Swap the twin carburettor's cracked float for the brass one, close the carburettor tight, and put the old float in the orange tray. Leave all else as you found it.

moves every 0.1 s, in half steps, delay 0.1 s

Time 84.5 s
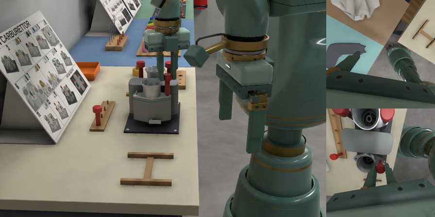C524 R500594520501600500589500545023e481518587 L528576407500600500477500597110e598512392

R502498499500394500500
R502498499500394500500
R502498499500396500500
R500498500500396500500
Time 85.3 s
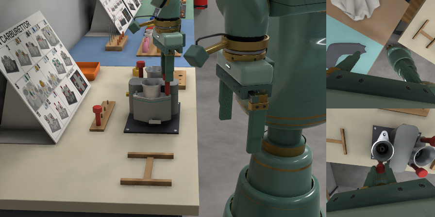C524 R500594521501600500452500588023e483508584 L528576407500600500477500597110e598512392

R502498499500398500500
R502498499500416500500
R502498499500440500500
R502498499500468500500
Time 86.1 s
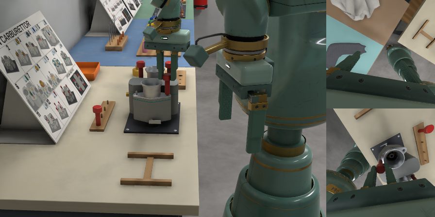C524 R499594521500600501404500529023e484505582 L528576407500600500477500597110e598512392

hold
R500500500
R500500500500504500500
R501500502500524500500
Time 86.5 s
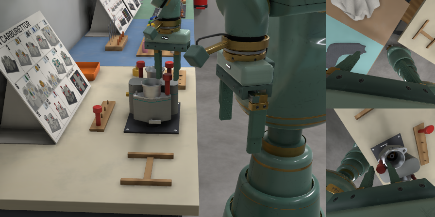C524 R500594520500600501404500529036e484505582 L528576407500600500477500597110e598512392

R501500502498546501500
R501500502498574501500
R501500502500596500500
R501500502500604500500
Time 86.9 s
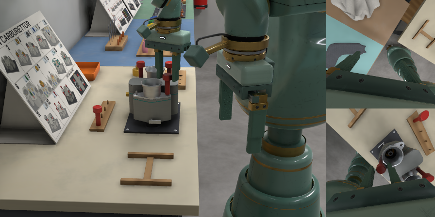C524 R500594520500600500425500567036e483507583 L528576407500600500477500597110e598512392

R500498500500604500500
R500500500500604500500
R501500502500606500500
R501500502500606500500
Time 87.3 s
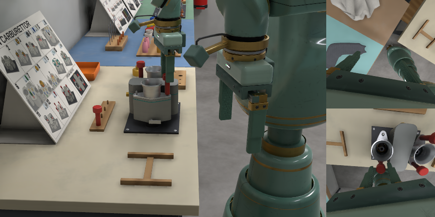C524 R500594520500600500505500600036e482511585 L528576407500600500477500597110e598512392

R500498500500606500500
R500500500500606500500
R500500500498606501500e496532511
R500500500498604501500
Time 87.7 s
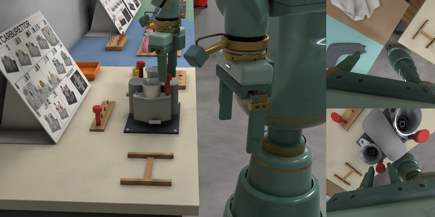C524 R500594520500600500576500565036e481517587 L528576407500600500477500597110e598512392

R500500500500604500500
R501500502500606500500
R501500502500606500500
R501500502500606500500
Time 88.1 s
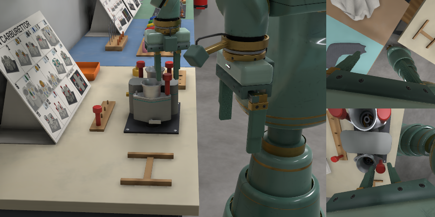C524 R500594520500600500600500501036e481523588 L528576407500600500477500597110e598512392

R500500500500606500500
R500500500500604500500
R500498500501604502500
R500498500501606502500
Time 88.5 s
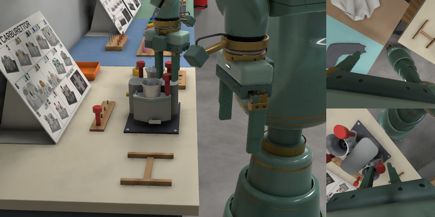C524 R500594520500600500571500430036e481529590 L528576407500600500477500597110e598512392

R502500499500606500500
R501500502500606500500
R501500502500606500500
R501500502500604500500
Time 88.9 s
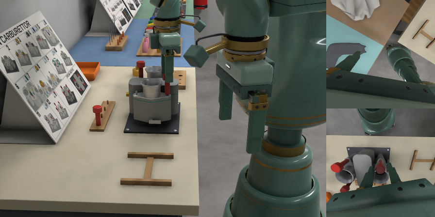C524 R499594520500600500498500400036e481536591 L528576407500600500477500597110e598512392

R501500502500604500500
R500500500501606502500
R502500499501606502500
R502500499500604500500
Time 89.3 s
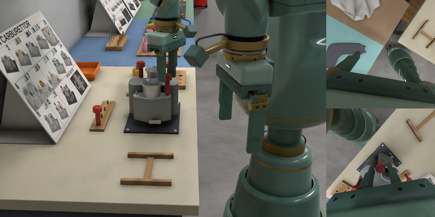C524 R499594520500600500427500432036e482543590 L528576407500600500477500597110e598512392

R501500502500604500500
R501500502500606500500
R502498499500602500500
R502500499500582500500e511534494
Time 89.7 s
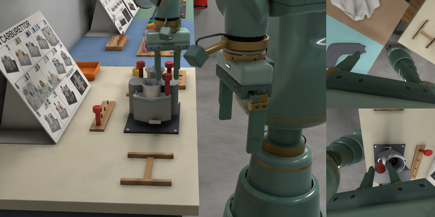C524 R500594520500600500400500504036e484550590 L528576407500600500477500597110e598512392

R500500500500558500500
R501500502500532500500
hold
hold
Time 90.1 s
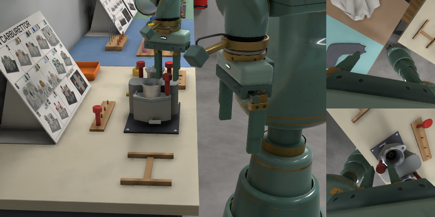C524 R500594520500600500409500541036e486554590 L528576407500600500477500597110e598512392

R500500500500498500493
hold
R500498500500500500493
hold
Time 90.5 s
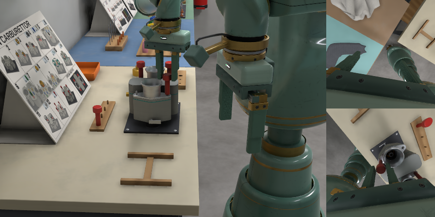C524 R499594520500600500408500540024e486554590 L528576407500600500477500597110e598512392

R501498502500500500493
hold
hold
hold
R501498502500478500500
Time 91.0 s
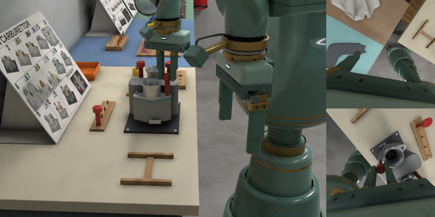C524 R499594520500600500409500540024e486554590 L528576407500600500477500597110e598512392

R501498502500452500500
R501498502500426500500
R501498502500404500500
R503498500501396502500
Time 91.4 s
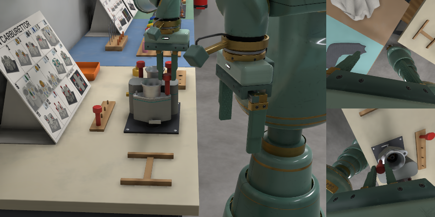C524 R499594520500600500400500499024e484549591 L528576407500600500477500597110e598512392

R503498500501396502500e492468499
R503498500501394502500
R503498500500394500500
R501498502500394500500
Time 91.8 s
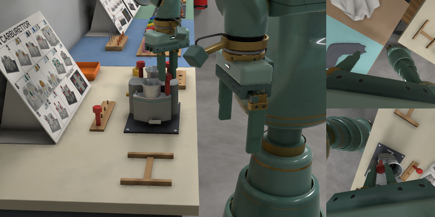C524 R500594520500600500431500427024e482542591 L528576407500600500477500597110e598512392

R501498502500394500500
R501498502500394500500
R500498500501394502500
R502498499500396503500
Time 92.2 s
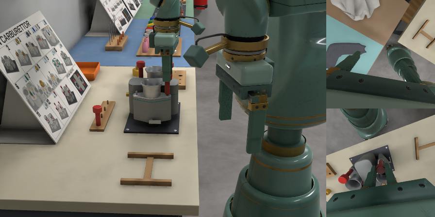C524 R500594520500600500504500400024e481534590 L528576407500600500477500597110e598512392

R502498499498396501500
R502498499500394500500
R502498499500394500500
R502498499500394500500
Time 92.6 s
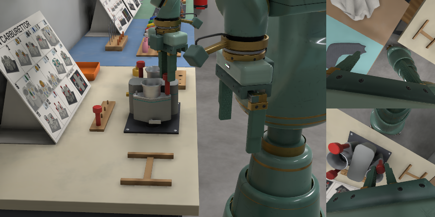C524 R500594520500600500574500433024e481526589 L528576407500600500477500597110e598512392

R502498499500394500500
R502498499500394500500
R502498499500394500500
R502498499500394500500
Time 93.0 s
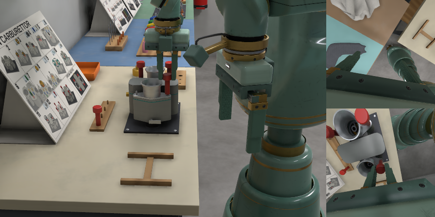C524 R500594520500600500600500507024e481520588 L528576407500600500477500597110e598512392

R502498499500396500500
R502498499500396500500
R503498500500394500500
R502498499500394500500
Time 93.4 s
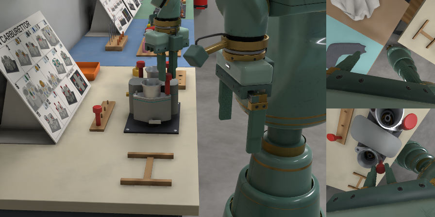C524 R500594520500600500565500576024e482514586 L528576407500600500477500597110e598512392

R502498499500394500500
R503498500500394500500
R503498500500394500500
R503498500500394500500
